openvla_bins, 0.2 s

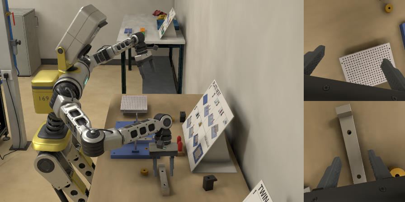R 46 289 1422, 2 100 7, -100 2 -7, 53. L -16 -154 2017, 29 93 23, -47 35 -81, 110. Base. Camera 869, 1 -92 -40

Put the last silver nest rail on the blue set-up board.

128 137 129 128 128 128 122 128 128 128 128 128 128 255 128 128 128
